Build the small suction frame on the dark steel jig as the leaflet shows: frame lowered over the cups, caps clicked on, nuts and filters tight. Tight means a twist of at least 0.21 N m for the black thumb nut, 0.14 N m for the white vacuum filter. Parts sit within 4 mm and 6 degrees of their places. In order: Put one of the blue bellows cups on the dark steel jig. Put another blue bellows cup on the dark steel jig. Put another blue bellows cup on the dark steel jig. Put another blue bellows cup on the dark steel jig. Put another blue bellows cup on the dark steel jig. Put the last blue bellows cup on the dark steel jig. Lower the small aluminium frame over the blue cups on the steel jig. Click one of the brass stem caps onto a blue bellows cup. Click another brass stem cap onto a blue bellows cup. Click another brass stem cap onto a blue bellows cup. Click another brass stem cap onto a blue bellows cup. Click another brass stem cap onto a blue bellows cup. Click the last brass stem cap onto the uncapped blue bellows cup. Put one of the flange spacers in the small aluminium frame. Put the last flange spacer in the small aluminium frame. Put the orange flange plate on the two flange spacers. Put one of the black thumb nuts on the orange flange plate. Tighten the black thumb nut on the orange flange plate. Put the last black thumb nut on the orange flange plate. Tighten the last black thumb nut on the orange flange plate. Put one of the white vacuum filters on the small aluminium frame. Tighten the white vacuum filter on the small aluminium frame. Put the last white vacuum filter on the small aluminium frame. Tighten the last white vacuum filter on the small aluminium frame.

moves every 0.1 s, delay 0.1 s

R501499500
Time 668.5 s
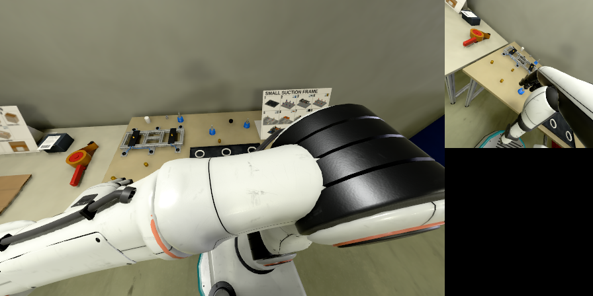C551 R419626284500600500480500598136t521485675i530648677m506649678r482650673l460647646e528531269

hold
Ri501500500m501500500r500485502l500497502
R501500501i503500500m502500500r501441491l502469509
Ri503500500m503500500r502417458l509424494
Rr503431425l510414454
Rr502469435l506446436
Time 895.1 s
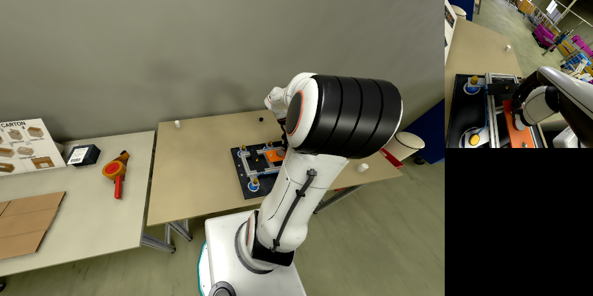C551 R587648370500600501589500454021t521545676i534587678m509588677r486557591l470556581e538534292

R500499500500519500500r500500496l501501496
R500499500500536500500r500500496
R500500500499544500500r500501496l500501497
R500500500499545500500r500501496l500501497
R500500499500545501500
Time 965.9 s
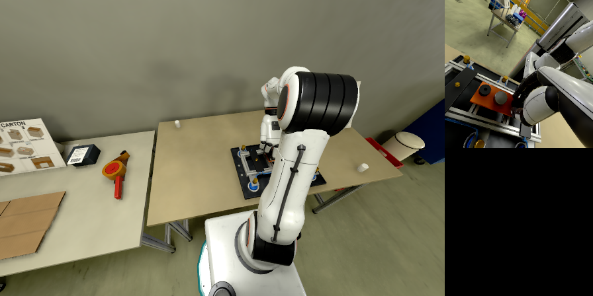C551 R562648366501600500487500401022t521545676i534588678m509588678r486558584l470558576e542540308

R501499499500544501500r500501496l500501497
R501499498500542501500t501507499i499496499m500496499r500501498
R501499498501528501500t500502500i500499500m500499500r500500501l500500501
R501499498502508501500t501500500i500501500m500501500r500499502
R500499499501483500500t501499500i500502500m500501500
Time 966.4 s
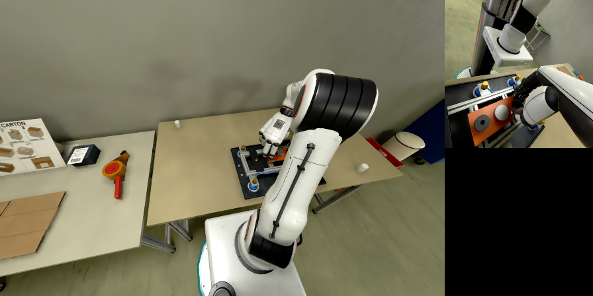C551 R562648366500600499434500425023t520544676i534588678m509589678r486558583l469558575e548540307

R500500499501463500500t501498500i500502500m500502500r500500501
R499500500500455500500t500498500i500503500m500502500
R499499499500453499500t500497500i500504500m500504500
R499499500500453499500i500504500m500504500r500500502l500499502
R499499500499453499500t500498500r499501505
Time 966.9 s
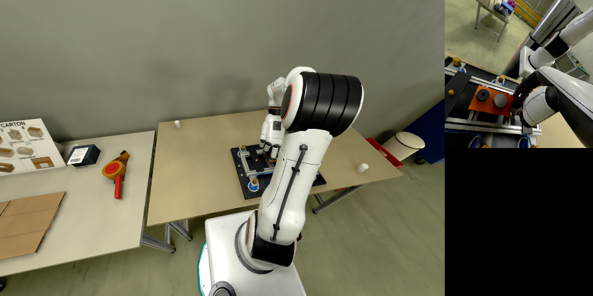C551 R562648366499600501508501400032t521540676i534593678m509593678r486558584l469558576e540539306

R499499499499454499500t500498500r499500505l501497505
R499499499500457499500m500501500r499501505l501498505
R500499499500473499500r500500503l501498504
R500499499500490499500r500500503l500500503
Rl500500503
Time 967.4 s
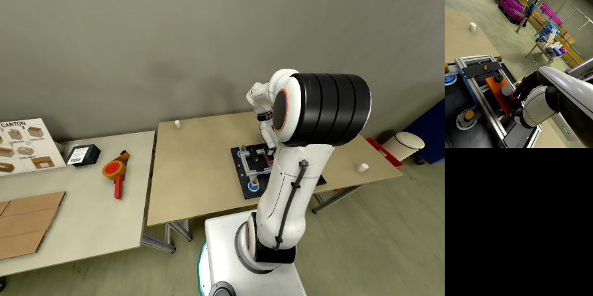C551 R562648366500600500562500422035t521539676i534594678m509595678r486558591l470555582e535535298

Rt500501501i500498500m500497500r500499503
Rt500503501i500495500m500495500
Rt500504500m500495500
Rt500506500i500495500m500495500
Rt500505500i500495500m500495500
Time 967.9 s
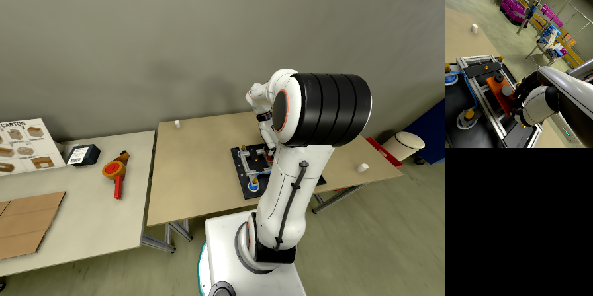C551 R562648366500600500563500422026t521543677i534589678m509590678r486557594l469555584e535535297

Rt500504500i500495500m500495500
R500500499500503500500t500501500i500499500m500499500
R500500499500519500500t500506498i499498499m500498498r500500499
R500500500500536500500t501511497i499496499m500496498r500500496l501501497
R501500500500544500500t501514496i499494498m500494497l501501496
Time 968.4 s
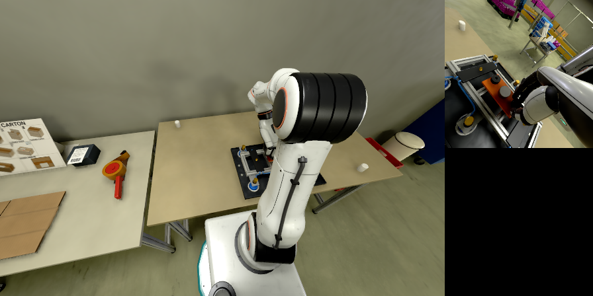C551 R562648366501600500539500408022t521545677i534587678m509588678r486557593l469555584e537537303

R502500499500546501500i499494498r500500496
R502500499500546501500t502513497i499493498m499493498r500500496l501501496
R501499499500545501500i499494498r500500496
R501499498501545501500r500501496l501501497
R501500498501542501500t502510497i499495498m500495498l500500498
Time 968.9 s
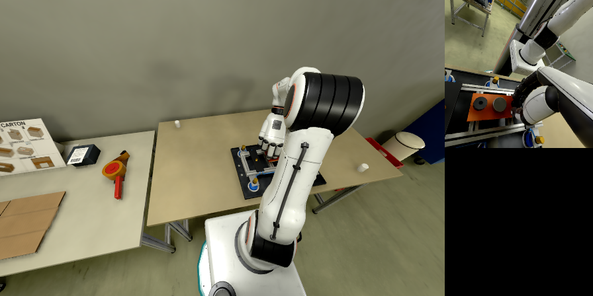C551 R562648366501600499454500411020t521545677i534586678m508587678r486557586l470557577e545540308

R500499498501528501500t500503499i500499500m500499499r500500501l500500501
R500498499501509500500t499500500i500501500m500501500
R500498499501484500500t500499500i500502500m500502500
R500498499501464500500t500499500i500502500m500502500r500500501
R499499500500456500500t500498500i500503500m500503500
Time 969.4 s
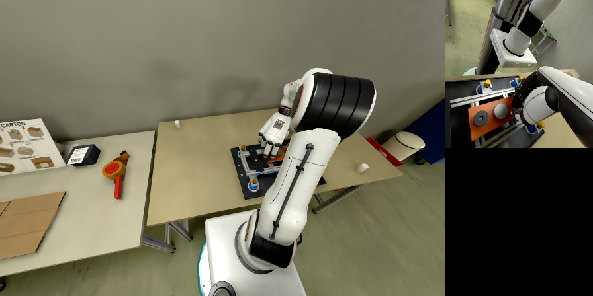C551 R562648366500600500455500410025t520543677i534588678m509589678r486557587l470557578e545540308

R499500500500453500500t500495500i500506500m500506500r500500501l500499501
R499500500499454499500t501494500r500500503l500500502
R499499499499455499500t501497500l500500502
R499499499500455499500i499502500r500500503l500500502
R500499499500457499500t500506500i499498500m500497500r500500504l501499504
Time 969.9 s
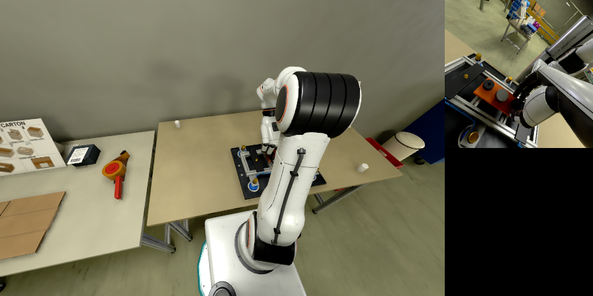C551 R562648366499600500540501408036t521538677i534595678m509595678r486557591l469557581e537537302

R500499499500472499500t500507500i500496500m500495500l501499504
R500499500500488499500t500506500m500495500
Rt500505500i500496500m500495500
R500500499t500500499i500496500m500495500
R500500499500500500500i500495500m500499499
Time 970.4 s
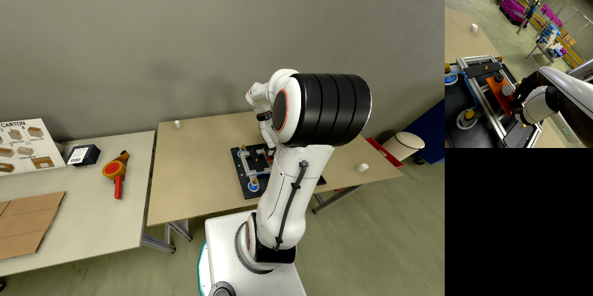C551 R562648366500600500562500422024t521544677i534589678m509589679r486557594l470556585e535535297

Rt500502499i499500500m500499499
Rt501508499i499499500m500497499r500500499l500500499
Rt501512498i499498499m500495499r500500496l500500496
R500500499500503500500i500496499l501501496
R500500499500519500500m500495498r500500496l501501496
R501500499500536500500t501509498r500500496l501501496
R501500499500544500500t501510497i499495498m500495498r500500496
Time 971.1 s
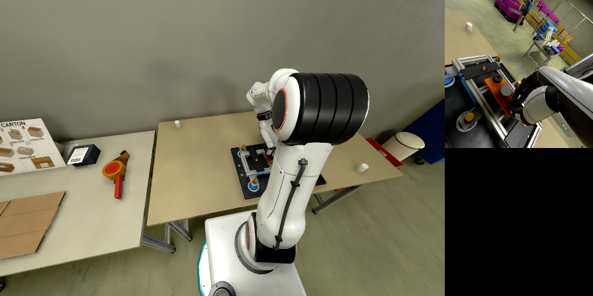C551 R562648366501600500546500411022t521545677i534588678m509588678r486557589l470557580e537537303

R501500499500545501500t501512497r500501496l500501497
R501501499500545501500t502513497m500494498r499501496l500501497
R502500498500545501500i499495499r499501496l500501497
R502500498501545501500r499501496l500501497
R502500498501542501500t502510497i499496499m500496498r500501498
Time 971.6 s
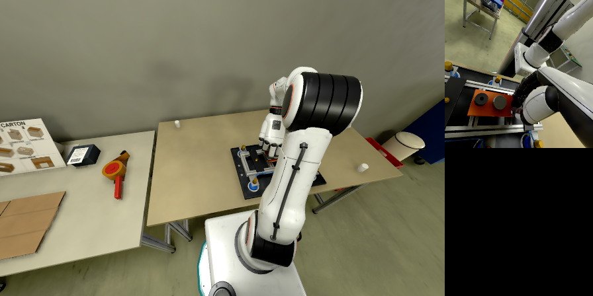C551 R562648366501600499463500407021t520546677i534588678m509588678r486558583l469558575e545540308

R501500498501529501500t501503499i500499499m500498499r500500501l500500501
R500500498501509500500t500499500i500501500m500501500r500499502
R499499499501484500500t501499500i500502500m500501500
R499500499501463500500t501498500i500502500m500502500r500500501
R499500499500455500500t500498500i500503500m500502500
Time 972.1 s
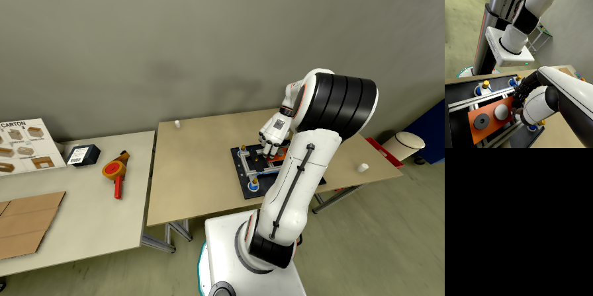C551 R562648366500600500442500418024t520544677i534589678m509589678r486558583l469558575e547540308

R499500499499454500500t500494500i500506500m500506500r500500502l501499502
R499500500500453499500i500504500m500505500r500501505l500499502
R499499500500453499500t501497500r500500505l500499502
R499498499500454499500r500501505l500499502
R500499499500457499500r500500503l500500502
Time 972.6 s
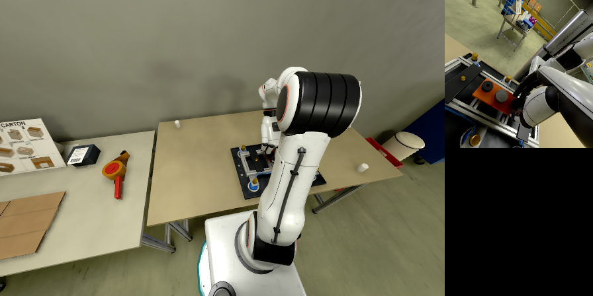C551 R562649366499600500534501406036t521538677i534595678m509595678r486558588l469557577e536537302

R500499499500473499500r500500503l501500502
Rr500500503l501500502
R500499500500499499500r500499502l500500502
Rt500503500i500499501m500497500r500499502l501499505
Rt500505500i500496501m500495500
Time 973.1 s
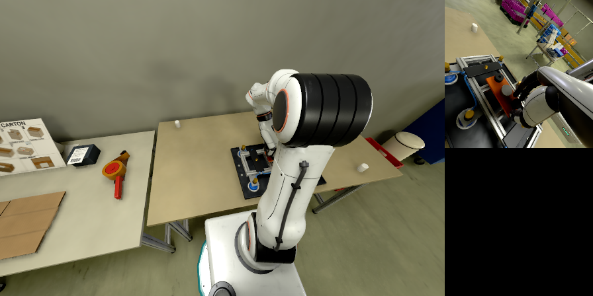C551 R562648366500600500563500422036t521538677i534595678m509595678r486558593l469557581e535535297

Rt500505500m500495500l501499503
Rt500505500i499493500m500495500
Rt500504500i499493500m500495500
Rt500504500i500493500m500495500
Rt500502499i500497499m500499499
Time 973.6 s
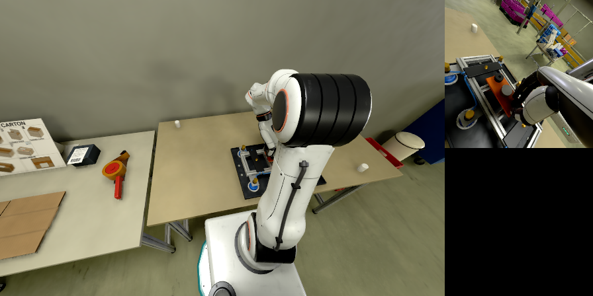C551 R562648366500600500563500422023t521544677i534588679m509589678r486557594l470556585e535535297

Rt501507498i499496498m500497498r500500497l500500498
Rt501512496i499494497m500495497r500500496l501500496
Rt501513497r500500496
R500499500500503500500t501513497i499493498m500494498r500500496l501501496
R501499500500519500500r500500496l501501496
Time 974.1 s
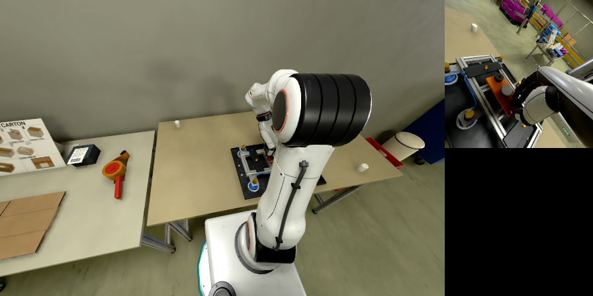C551 R561648366500600500561500421021t521545676i534587678m509588678r486557589l470556580e535535298

R501500500500536500500r500500496
R501500500500544500500m499494498r500501496l500501497
R501500499500545501500r499501496l500501497
R501500499500545501500
R501500499500545501500r499501497l500501497
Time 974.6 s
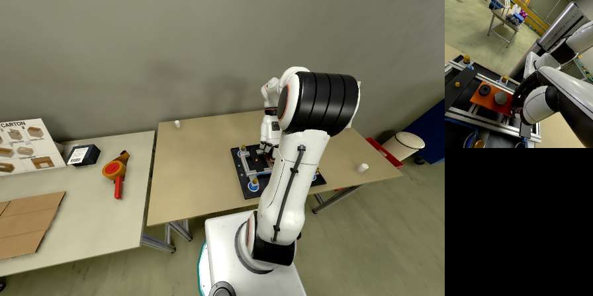C551 R562649366501600500487500401021t521545677i534587678m509588678r486557583l470558575e542540308

R501500499501545501500
R501500499501543501500t501509497i499495498m500496498
R500499499501528501500t500503499i500498499m500498499r500500501l500500501
R500499498501509501500t500499500i500501500m500501500r500499502l500499502
R499500498501484500500t500499500i500501500m500501500
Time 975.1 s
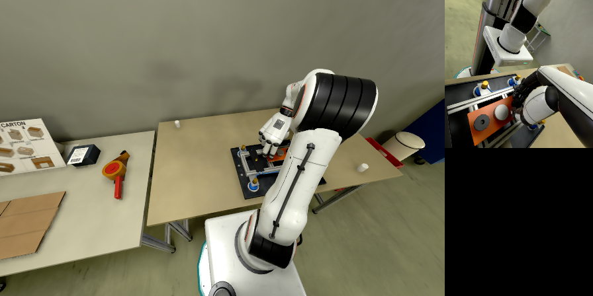C551 R562649366500600499434500425022t521545676i535587678m509588678r486558582l469558574e547540308

R499500498501464500500t500499500i500502500m500502500
R499500499500456500500t500498500i500503500m500503500
R499500500499454499500t500495500i500507500m500506500r500500501l501500501
R499500500499454499500t500494500r500501505l501499505
R499499500500454499500t500496500i499504500r500500506l501499506
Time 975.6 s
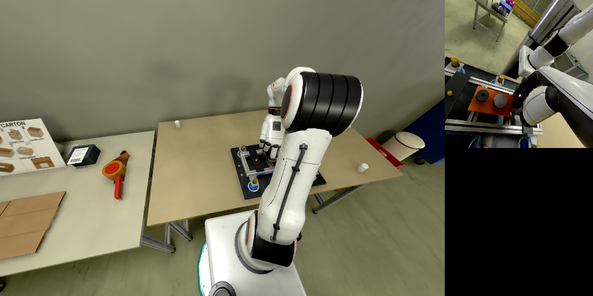C551 R562649366500600500498500400032t521540677i534593678m509593678r486557584l469557576e542540308

R499498499500454499500t500499500r500498505l501499506
R499498499500457499500t500505500i499497500m500497500r500500506l501499505
R500499499500472499500t500506500i500495500m500495500
R501499499500488499500t500506500i500495500
Rt500505500i500495500m500495500
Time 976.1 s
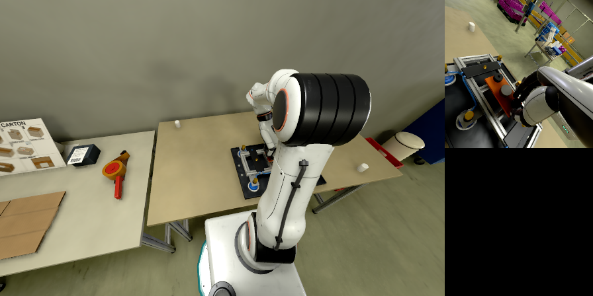C551 R562649366500600501562500422027t521542677i534591678m509591678r486557593l470556585e535535297

Rt500499500i500495500m500495500
Rt500499500i500495500m500495500
Rt500504499i500499499m500499499
Rt501509498i499497498m500498498r500500498l500500498
Rt501514497i499495498m500496498r500500496l500500496
R500499500500503500500t501514497m500494498r500500496l501500496
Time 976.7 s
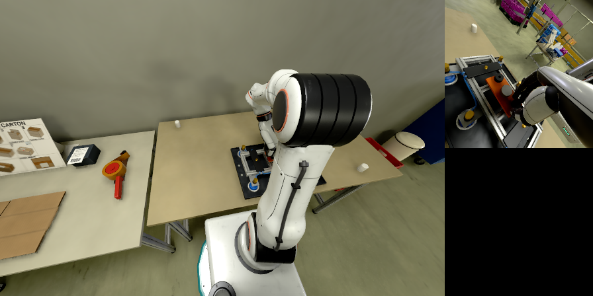C551 R562649366500600500562500422022t521544677i533588678m509588677r486557591l470556583e535535297

R500499499500519500500i499494499r500500496l501501496
R500499499500536500500t501512497r500500496l501501496
R500500500500544501500r500501496
R500500499500545501500i499494498r500501496l500501497
R500500499500545501500r500501496l500501497
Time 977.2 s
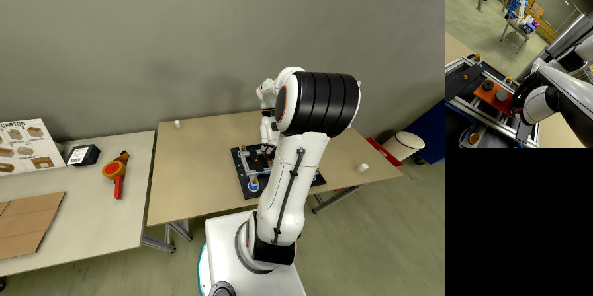C551 R562649366501600500504500400021t521545677i534588678m509587678r486558585l470557577e540539307

R501500499500545501500
R501500499501544501500r499501497l500501497
R501500499501541501500t502509498i499495499m500496499l500501498
R500500499501527501500t501503499i500498499m500499499r500500501l500500501
R500500499501508501500t500499500i500501500m500501500
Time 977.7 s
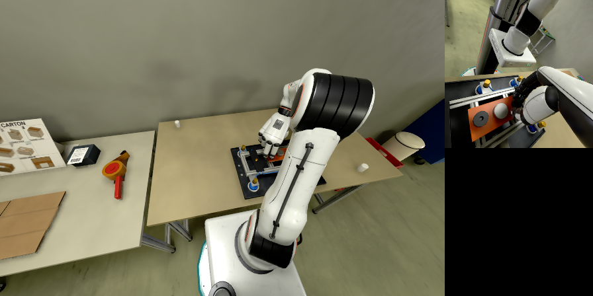C551 R562649366500600499435499424022t520545677i534588678m509588678r486558581l469558574e547540308

R500500499501483500500t500499500i500502500m500501500
R499500499501463500500t500498500i500502500m500502500
R499500499500455500500t500498500i500503500m500503500
R499499500500453499500t500494500i500505500m500506500r500500502l501499501
R499499500500453499500t501495500r500499503l500499502
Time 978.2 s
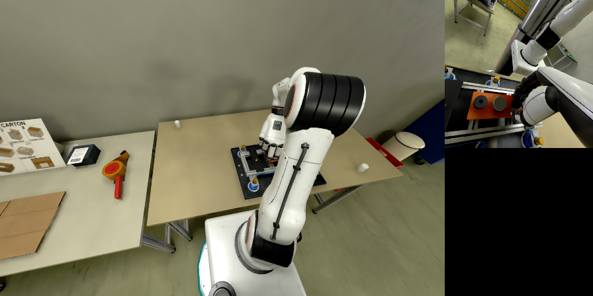C551 R562649366500600501490500401030t520541677i534592678m509592678r486558584l469558576e542540308

R499499499500453499500t501497500l500499502
R500499499499453499500r500500503l500499502
R499498499499456499500r500500503l500500502
R499499499500472499500l500500502
Rr500500503l501500502
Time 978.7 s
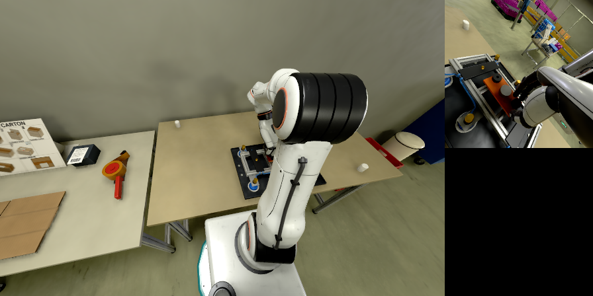C551 R561649366499600500560500420036t521537677i534595678m509595678r486557588l469557579e535536299

Rr500500503l501500502
Rt500504500i500497500m500497500r499500505l501499505
R500499499t500506500i500495500m500495500
Ri500495500
Rt500505500i500495500m500495500
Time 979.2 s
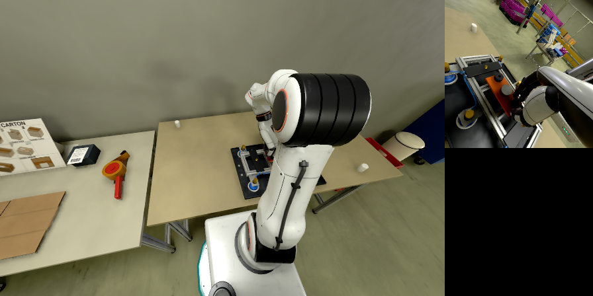C551 R561648366500600500562500422028t521542677i534591678m509591678r486557594l470555584e535535297

Rt500505500i499494500m500495500
Rt500505500i499500500m500495500
Rt500503499i499498499m500499499
Rt501508497i499495498m500498498r500500497l500500498
R500500500500503500500t501509497m500497498r500500496l501500496
R500500499500519500500r500500496l501501496
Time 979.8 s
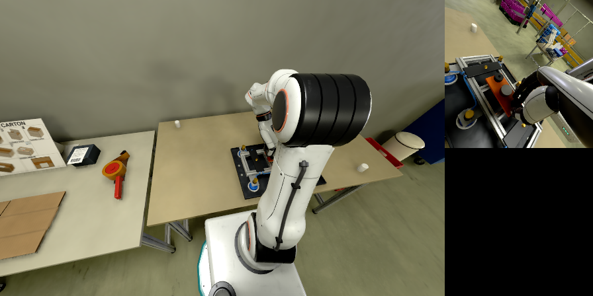C551 R561648366500600500562500421022t521545677i534589678m509588678r486557592l470556583e535535298

R501500499500536500500i499494499m500496499r500500496l501501496
R501500500500544500500t501509498r500500496l501501496
R501500500500545501500t501511497i499494498m500495498r500501496
R501500499500545501500t501512497i499493498r500501496l500501497
R501500499501545501500r500501496l500501497
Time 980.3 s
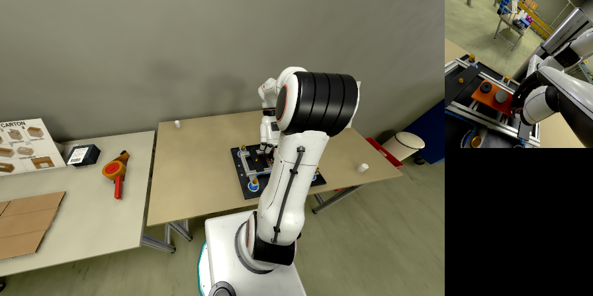C551 R561649366501600500496500400021t521545676i534588678m509588678r486557586l470557577e542540308

R501500499501545501500r500501496l500501497
R501499498501542501500t501509498i499495499m499496499
R501499498501527501500t501503499i500499499m500499499r500500501l500500501
Rt501500500i500501500m500501500r500499503
R500499499501484500500t501499500i500502500m501501500
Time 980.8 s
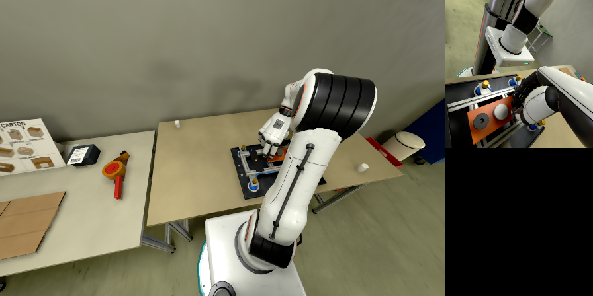C551 R562649366500600499434500425022t520544677i534588678m509588677r486558583l469558575e547540307

R500499499501464500500t501499500i500502500m500502500r500500501
R499500500500456500500t500498500i500503500m500502500
R500500500499454500500t500494500i500506500m500506500r500500501l501499502
R500499499499453499500r500500503l500499502
R499499499500454499500r500498504l500499502
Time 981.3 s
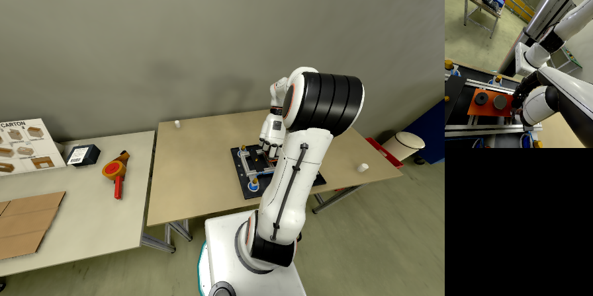C551 R562649366499600500498500400032t521540677i534594678m509593678r486557585l470557577e540539307

R499499499500454499500r500498504l500499502
R499499499500457499500t500505500i499497500m500498500r500500506l501499507
R499499499500472499500t500506500i499494500m500495500
R499499499500488499500
Rt500505500i500494500m500495500
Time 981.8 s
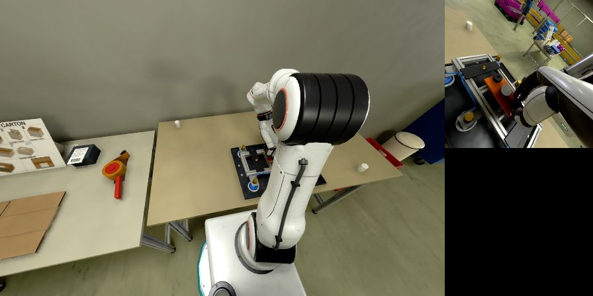C551 R561649366500600500562500421028t521542677i533591678m509592678r486557593l470556584e535535297

Rt500504500i500495500m500495500
Rt501500500i500499500m500495500
Rt500503499i500497499m499499500
R500500500t501508498i500495499m499498499r500501498l500500498
Rt501513497i499493498m499497498r500500496l501500496
R500500500500503500500t501511497m500496498r500500496
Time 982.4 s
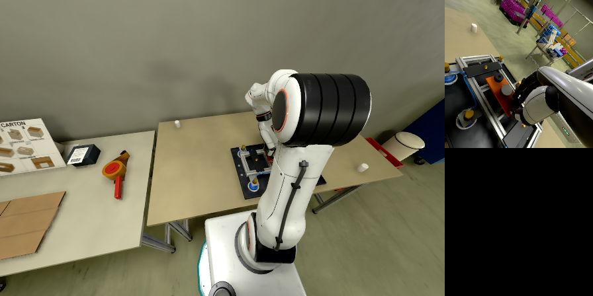C551 R561649366500600500562500422022t521545677i534588679m509588678r486557592l470556583e535535298

R501500500500519500500t501514496i498492497m500495497r500500496l501501496
R501499500500536500500t501515495i499491497m500494497r500500496l501501496
R501499500500544500500t502516495r499500496
R501499499500545501500t503518495i498490497m500493497r499501496l500501497
R501499499501545501500t504519495m500492497r500501496l500501497
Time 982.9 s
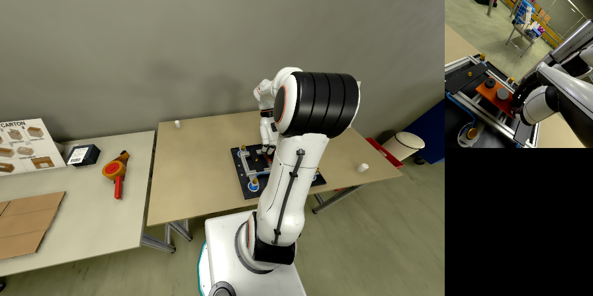C551 R562649366501600500513500401020t520546676i534587678m509588677r486557586l470557577e540539307

R501500498501545501500r500501496l500501497
R501500498501546501500i498489497r500501497l500501497
R501500498500543501500t503514496i499492498m500494498
R501499498500527501500t501505498i500498499m500498499r500500501l500500501
R501499498501509501500t500499500i500501500m500501500
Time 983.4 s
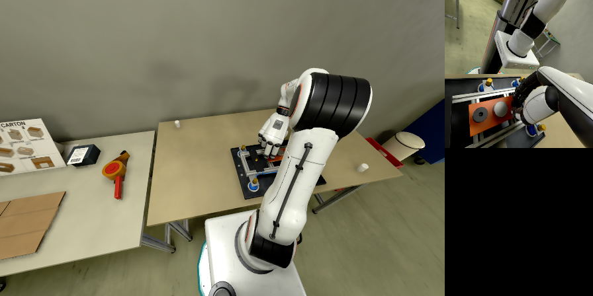C551 R562649366501600499437499422020t519546676i534587678m509588677r486558581l469559573e548540308

R500500499502484500500i500502500m500501500
R500499499501463500500t501499500i500503500m500502500r500500501
R499499499500454500500t501498500i500503500m500503500
R500499499500453500500t500494500i500506500m500506500r500499502l501499502
R499500499500453499500t501494500m500506500r500501505l500500504
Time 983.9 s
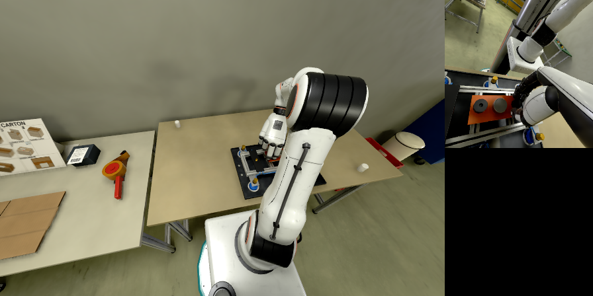C551 R562649366500600500473500404026t520543676i534591678m509590677r486558583l469558575e544540308

R499500500500454498500t501496500i499503500m500503500r500500505l500500504
R498500500499454499500r499500505l500500504
R498499500499457499500
R499499500500473499500r500500503l500500502
R500499499500491499500r500500503l500499502
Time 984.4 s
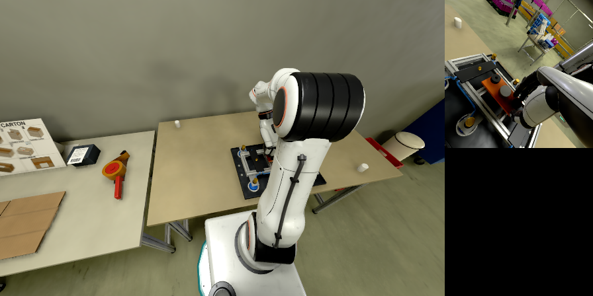C551 R561649366500600500560500420036t521538676i533595678m509595677r486557590l469558581e535535298

Rm500500501r500500503
Rt501502500i500497500m500498501l501498503
Rt501505500i500495500m500496500
Ri500495500m500494500r500500501
Rt500504500i500495500m500494500
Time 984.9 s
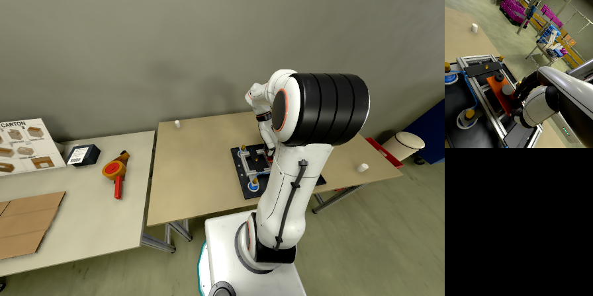C551 R561649366500600500563500422030t521541676i533592678m509593678r486557593l470555584e535535298

Rt500503500i500495500m500495500
Rt500503500i500499499m500500499
Rt499500500i500500499m500501499
Rt500506498i499495498m500495498r500500499l501500499
Rt501513496i499491498m499490497r500500496l501500496
Rt502518494i498488497m499488496
